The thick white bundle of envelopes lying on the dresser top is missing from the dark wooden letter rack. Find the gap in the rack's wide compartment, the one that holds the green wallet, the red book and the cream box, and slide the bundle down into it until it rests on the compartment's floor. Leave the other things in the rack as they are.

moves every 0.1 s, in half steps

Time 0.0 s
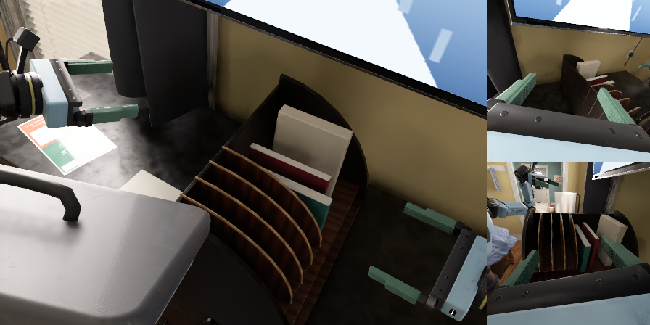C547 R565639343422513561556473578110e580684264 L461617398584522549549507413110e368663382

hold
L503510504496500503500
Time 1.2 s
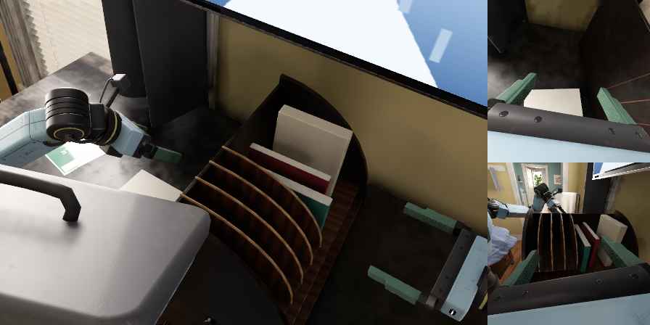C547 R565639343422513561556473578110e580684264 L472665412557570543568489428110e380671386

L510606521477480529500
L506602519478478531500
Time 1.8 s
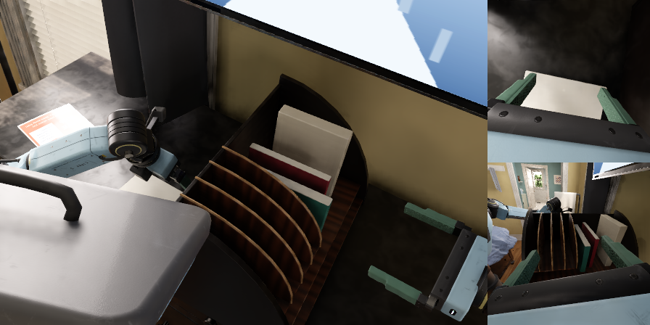C547 R565639343422513561556473578110e580684264 L474692416524590536584499446110e394676388

hold
hold
L499500502
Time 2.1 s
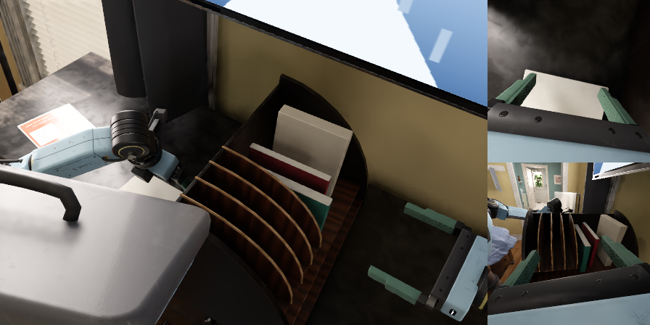C547 R565639343422513561556473578110e580684264 L474693416523590536584500446110e394677388

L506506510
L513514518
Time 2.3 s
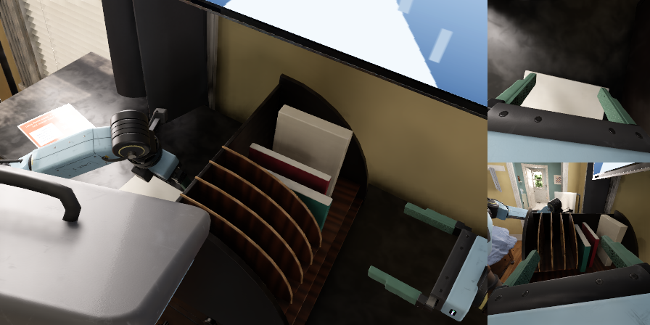C547 R565639343422513561556473578110e580684264 L474693417523590536584500446110e395677388

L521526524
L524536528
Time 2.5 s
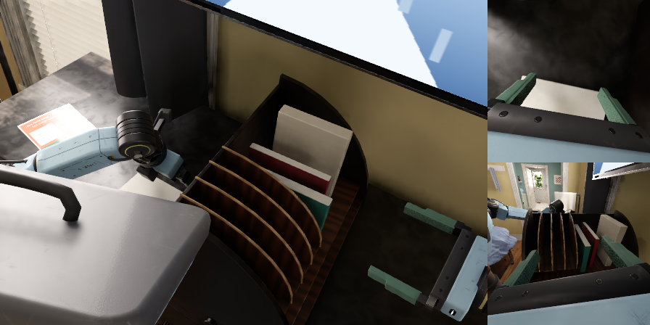C547 R565639343422513561556473578110e580684264 L475695419523590536584500446110e397677388

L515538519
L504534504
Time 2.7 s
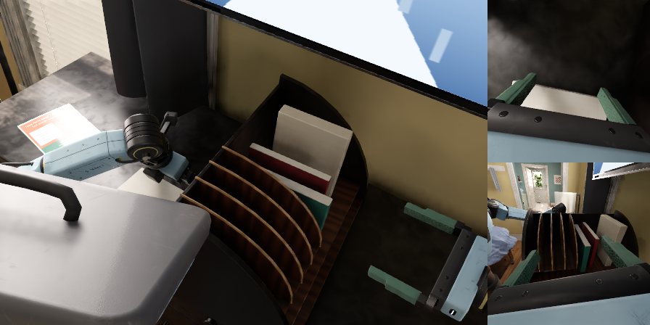C547 R565639343422513561556473578110e580684264 L478700422523591536584500446110e398679387

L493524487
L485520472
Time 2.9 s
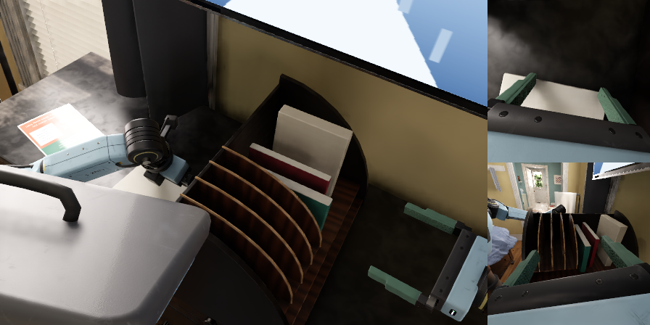C547 R565639343422512561556473578110e580684264 L478701422524590537584500446110e397680387

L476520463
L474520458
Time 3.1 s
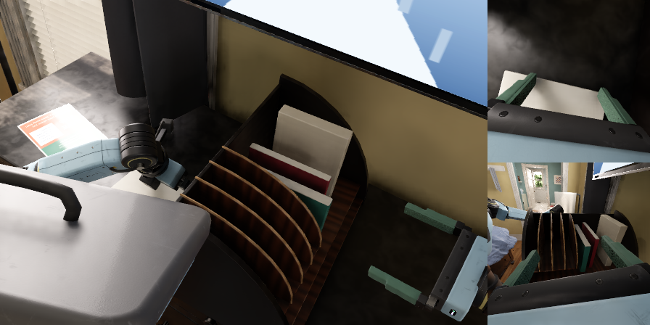C547 R565639343422512561556473578110e580684264 L476701419524589538584500446110e394680386

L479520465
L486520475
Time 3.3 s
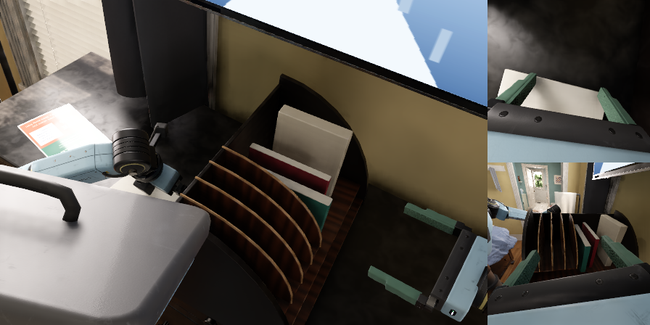C547 R565639343422512561556473578110e580684264 L474701416524589538584500446110e391680386

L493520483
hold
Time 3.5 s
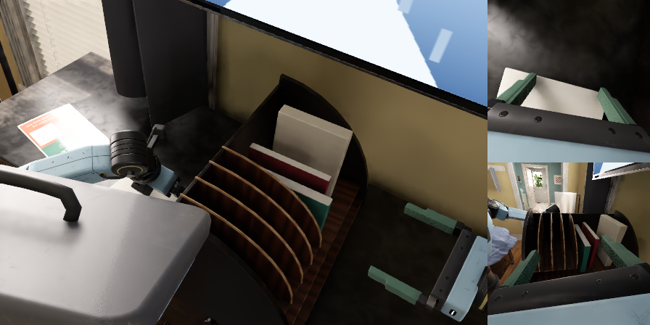C547 R565639343422512561556473578110e580684264 L473701415524589538584500446110e391681385

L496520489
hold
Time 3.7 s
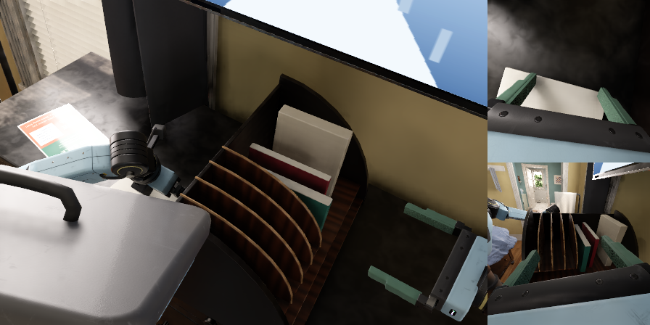C547 R565639343422512561556473578110e580684264 L473701415524589538584500446110e391681385

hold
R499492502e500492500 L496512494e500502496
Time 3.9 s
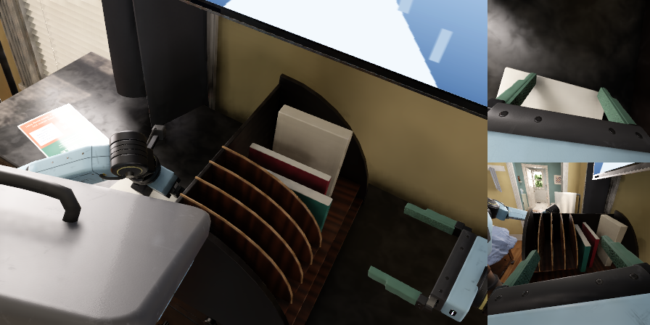C547 R565639343422512561556473578110e580684264 L473701414524589538584500446110e391681385

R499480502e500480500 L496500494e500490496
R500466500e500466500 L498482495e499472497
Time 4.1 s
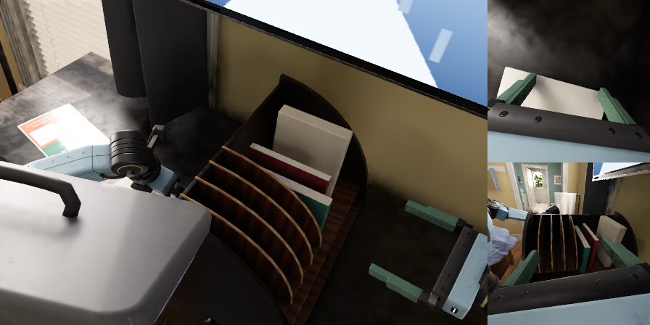C547 R565637343422512561556473578110e580682264 L473701414523590537584500446110e391680385

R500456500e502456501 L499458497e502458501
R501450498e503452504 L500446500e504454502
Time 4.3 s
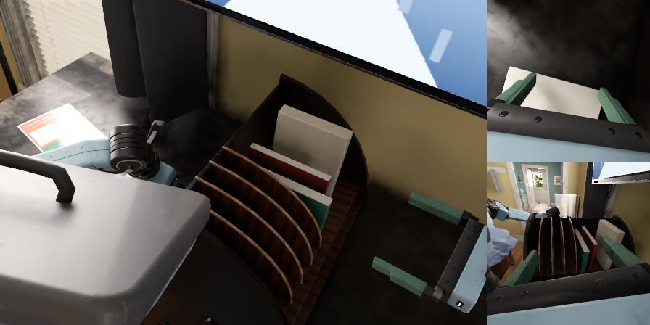C547 R565631343422512561556473578110e581677264 L473697413523590536584500446110e391675385

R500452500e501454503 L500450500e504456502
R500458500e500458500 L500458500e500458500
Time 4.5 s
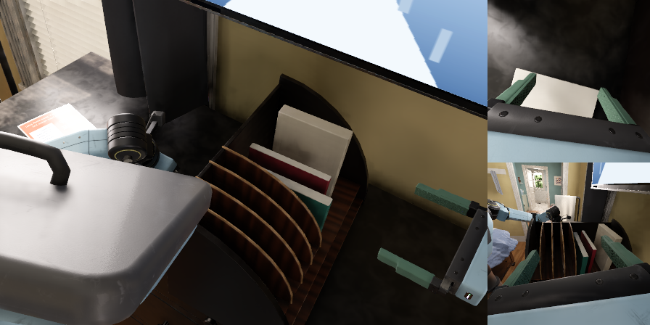C547 R565627343422513561556473578110e581672265 L473692413523590536584500446110e391670385

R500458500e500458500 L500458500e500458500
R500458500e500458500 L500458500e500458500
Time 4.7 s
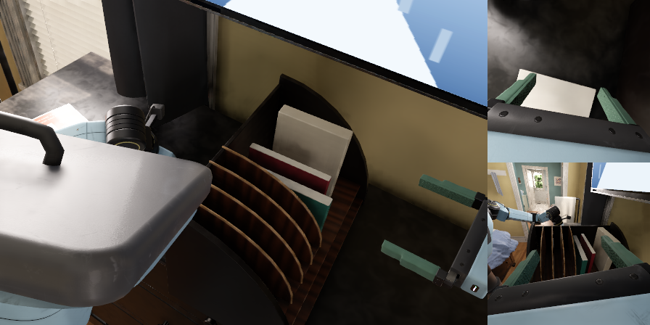C547 R565621343422513561556473578110e581667265 L473686413523590536584500446110e391665385

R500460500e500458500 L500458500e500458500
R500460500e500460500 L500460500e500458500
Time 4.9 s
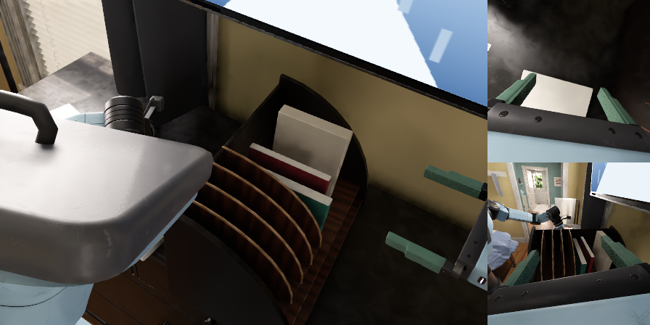C547 R565618343422513561556473578110e581663265 L473683413523590536584500446110e391661385

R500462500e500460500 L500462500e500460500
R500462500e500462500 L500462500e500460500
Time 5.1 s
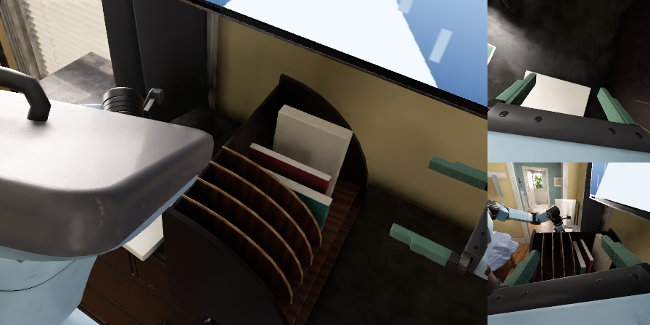C547 R565612343422513561556473578110e581658265 L473677413523590536584500446110e391656385

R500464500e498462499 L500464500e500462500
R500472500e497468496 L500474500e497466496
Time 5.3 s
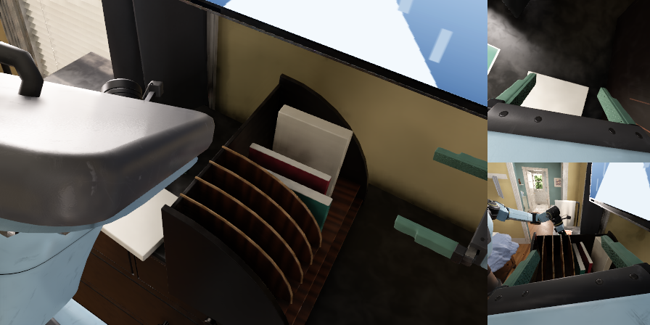C547 R565609343422513561556473578110e581654265 L473674413523590536584500446110e391652385

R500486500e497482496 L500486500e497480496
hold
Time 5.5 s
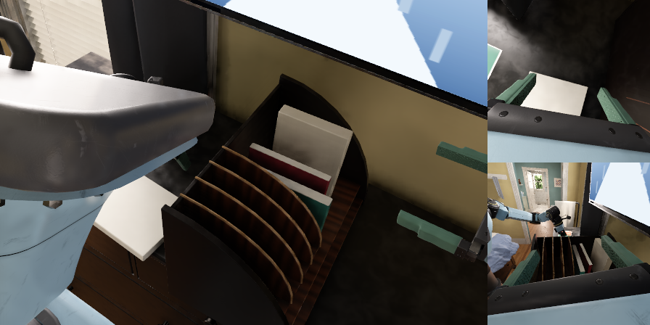C547 R565606343422513561556473578110e580652264 L473671413523590536584500446110e391649385

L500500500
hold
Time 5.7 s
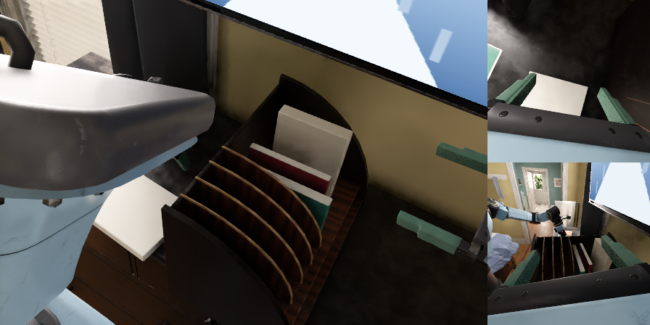C547 R565607343422513561556473578110e580652264 L473672413523590536584500446110e391649385

hold
L501510503500502500500
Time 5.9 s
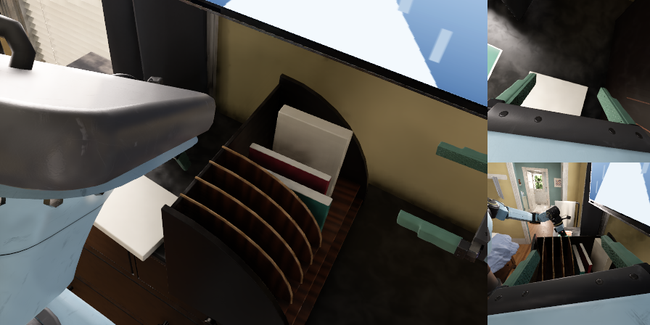C547 R565606343422513561556473578110e580652264 L473671413523590536584500446110e391649385

L501526507
L500546513500502500500
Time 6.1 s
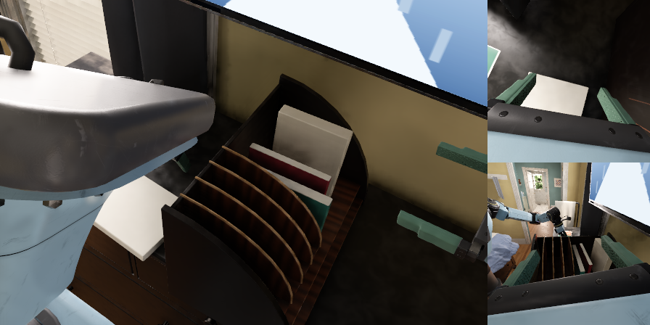C547 R565606343422512561556473578110e580652264 L473673414524590536584500445110e390650384

L500562518499504502500
L501570521499504502500
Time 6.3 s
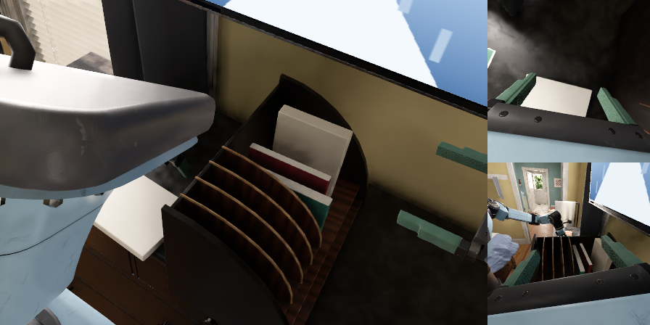C547 R565606343422513561556473578110e580652264 L473681416523591535583500444110e389652383

L503572521500504500500
L501572521500504500500
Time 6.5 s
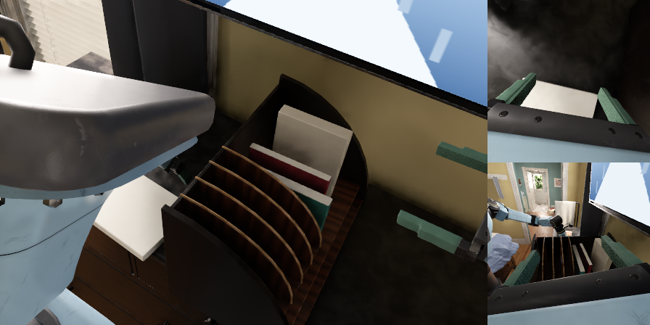C547 R565606343422513561556473578110e580652264 L473689419524591535582500443110e389655382

L501566516500504500500
L500554509
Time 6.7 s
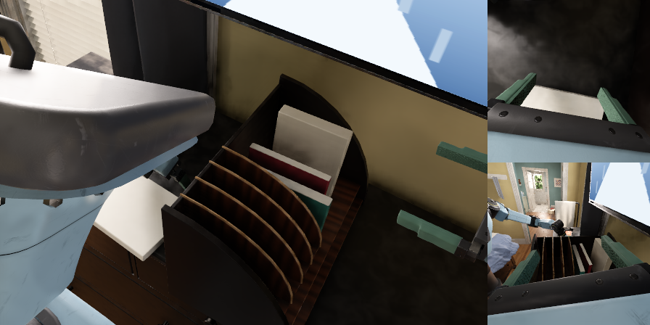C547 R565606343422513561556473578110e580652264 L473695420524591534581500442110e389657380

L498542499
L491526487
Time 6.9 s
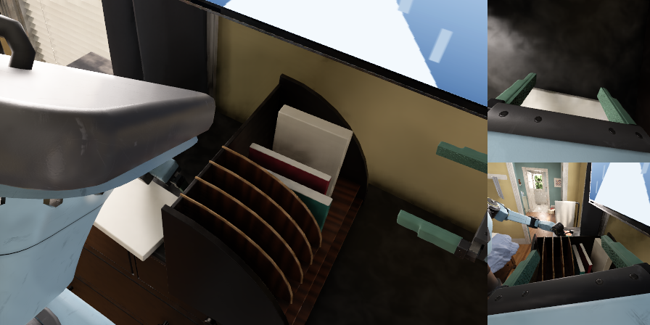C547 R565606343422513561556473578110e580652264 L473701421524591534581500441110e388659379

L485514477
L483504476
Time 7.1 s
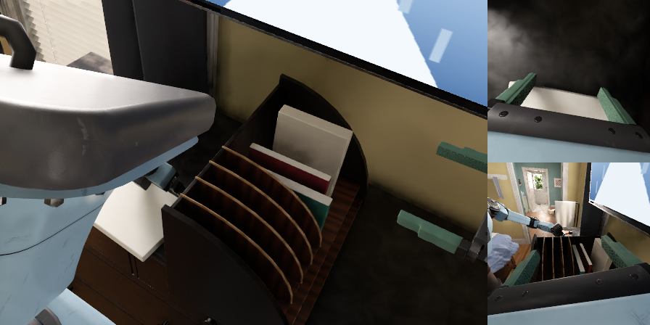C547 R565606343422513561556473578110e580652264 L471703418524591534581500441110e386659378

L484498479
L491482487
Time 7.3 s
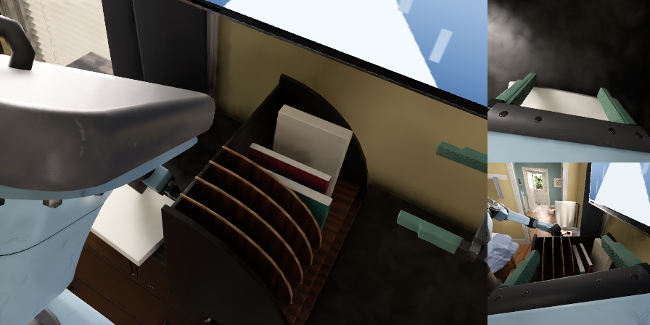C547 R565606343422512561556473578110e580652264 L470703416524591534581500441110e384659377

L498464495498500499480
L502452496490498493500
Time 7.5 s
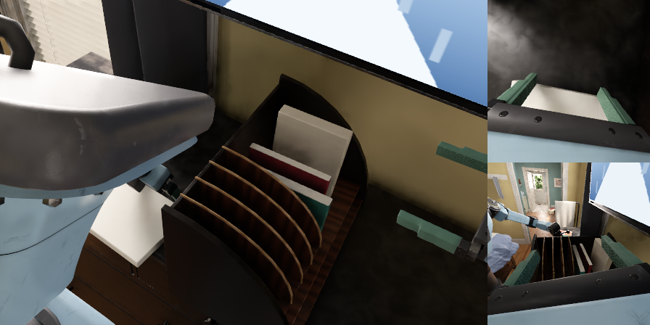C547 R565606343422512561556473578110e580652264 L469699415525591534581500441101e384658378

L504448493482496487500
L504454484471494477500
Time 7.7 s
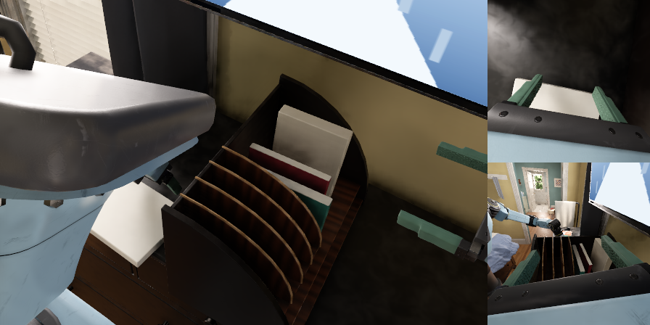C547 R565606343422512561556473578110e580652264 L470693414529591528582492443090e383656379

L505460476460492469500
L503464472456492462500
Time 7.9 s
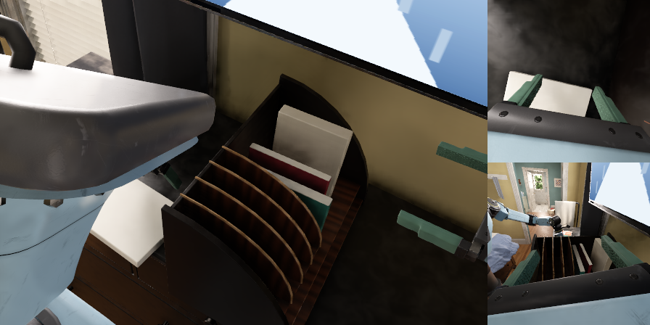C547 R565606343422512561556473578110e580652264 L470689412539591516581474448090e380655378

L497464470457492461500
L489466468458492459500
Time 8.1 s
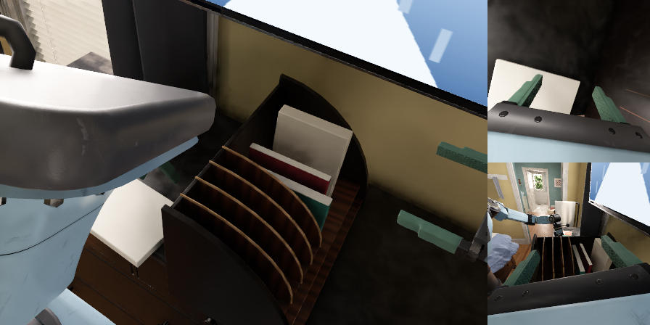C547 R565606343422512561556473578110e580652264 L470685408552585503578454457090e375655376

L482464464457494456500
L473466460461496453500
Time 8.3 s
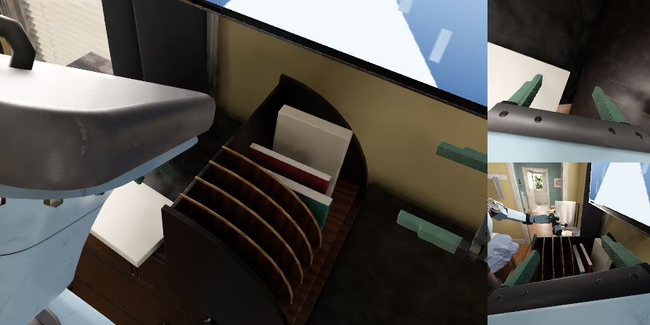C547 R565606343422512561556473578110e580652264 L468681405566575491569435468090e368655372

L463468457465494453500
L455476455471494456500e422482441
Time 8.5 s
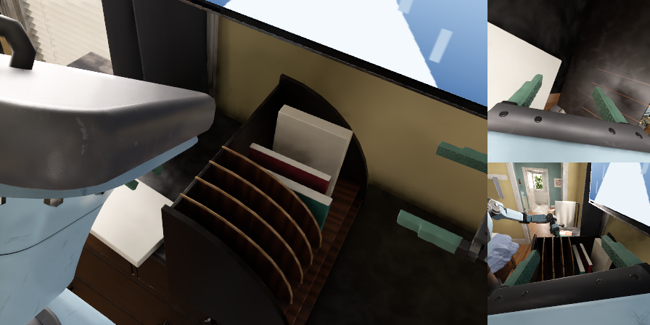C547 R565606343422512561556473578110e580652264 L465678401576564486560424477090e360654366

L450484457475494461500
L449490459480494463500
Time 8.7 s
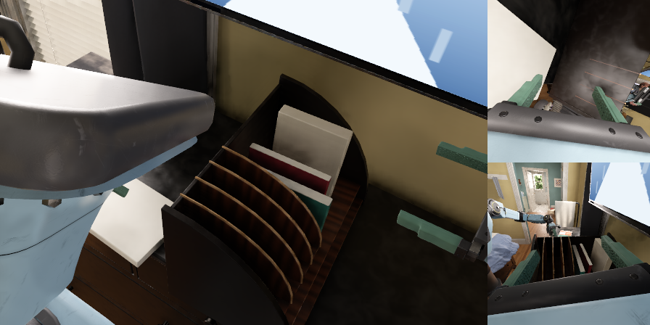C547 R565606343422512561556473578110e580652264 L460676397585549482547413487090e352651359

L446498460485492468500e459534412
L441508462489492472500e474560395
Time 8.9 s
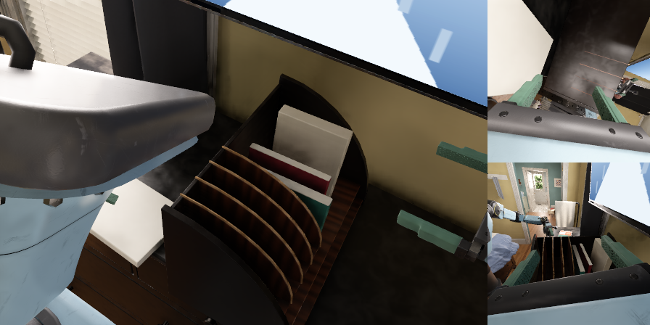C547 R565606343422512561556473578110e580652264 L453675391593533483533406495090e347654350

L437516462492488471500e485564383
R500500500 L428534464495482470500
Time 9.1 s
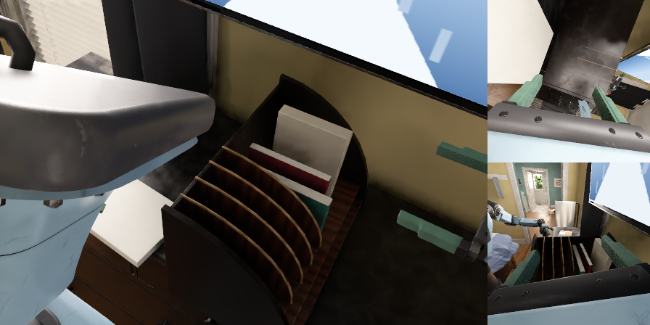C547 R565606343422512561556473578110e580652264 L447676388595526485526403499090e345661337

L425554467499476470500
L432570479502472474500
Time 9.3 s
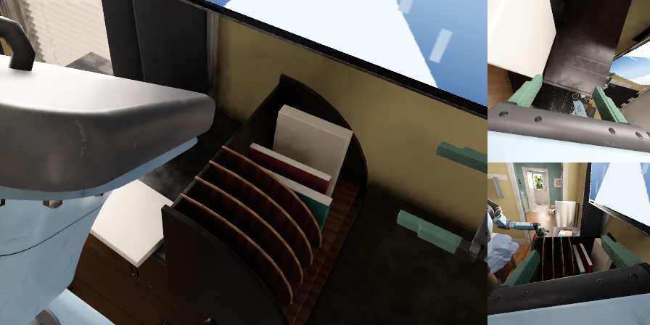C547 R565606343422512561556473578110e580652264 L439680385599515493515401502090e345667322

L448574492504472479500
L470562501504478487500
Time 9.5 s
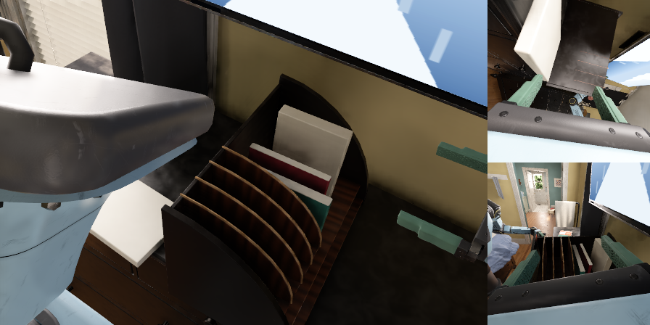C547 R565606343422512561556473578110e580652264 L430690383600504507504400501090e349673311

L487542503504486491500
L496520503502494496500
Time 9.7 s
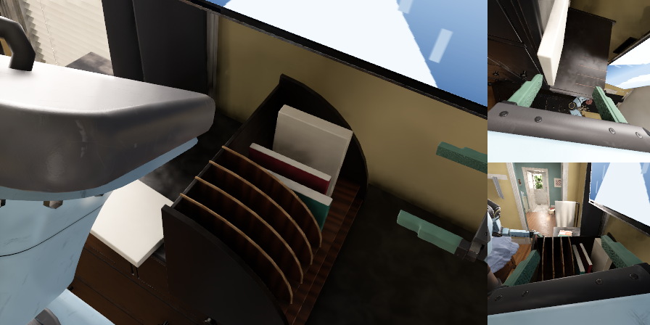C547 R565606343422513561556473578110e580652264 L429694383599501512501400500090e353676307

L500506500
hold
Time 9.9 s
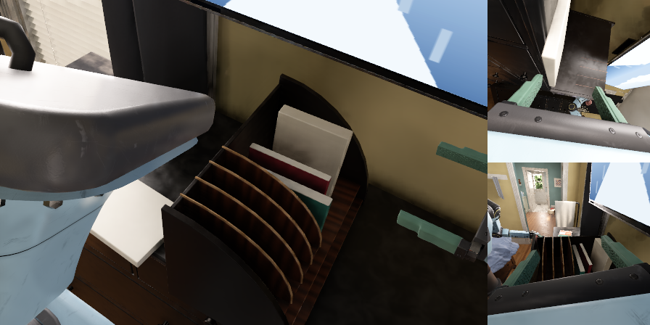C547 R565606343422513561556473578110e580652264 L429696383599500513500400500090e353676307

hold
L506508501500500500480
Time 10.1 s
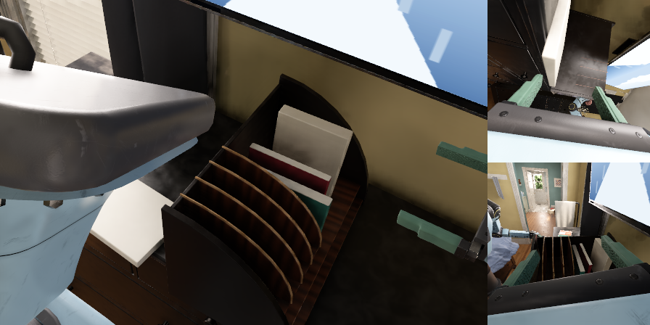C547 R565606343422513561556473578110e580652264 L429696383599500513500400500088e353676307

L513518502
L522530504500498500500
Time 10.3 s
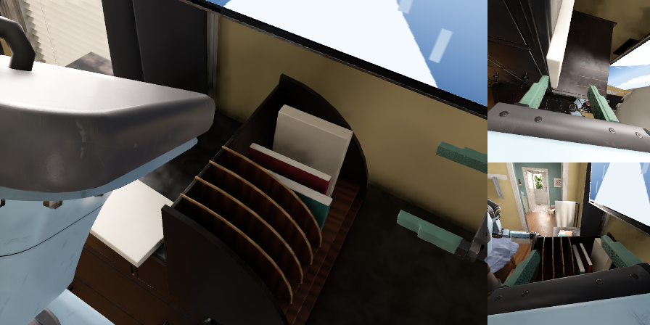C547 R565606343422513561556473578110e580652264 L431699384599500513500400500070e354677307

L530536506500498500474
L535530506
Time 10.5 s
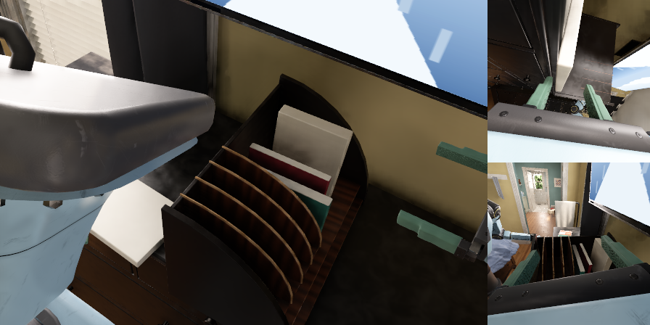C547 R565606343422513561556473578110e580652264 L433702384599500514500400500056e357680308

L537522507
L538512505
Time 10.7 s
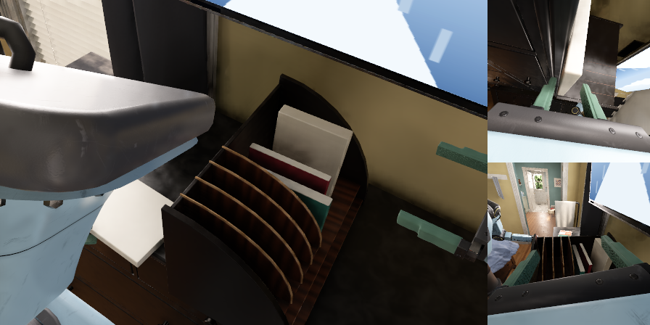C547 R565606343422513561556473578110e580652264 L439704385599500514500400499044e359682310

L534508504
L528504503
